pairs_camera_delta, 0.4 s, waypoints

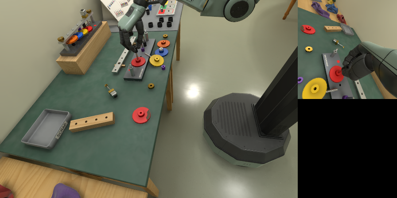R -63 -242 687, 11 63 77, -84 47 -27, 10, tips 20 41 148, 30 70 150, 8 70 150, -14 50 72. Base. Camera 1310, -15 -61 -78

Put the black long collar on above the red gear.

position x=+0 y=+2 z=+3 grip=-10 thumb thumb_x=+1 thumb_y=+5 thumb_z=-1 index index_x=+0 index_y=-1 index_z=-1 middle middle_x=+0 middle_y=-2 middle_z=-1 ring ring_x=+0 ring_y=+0 ring_z=+0 | base forward=+0 left=+0 turn_left=+0.0
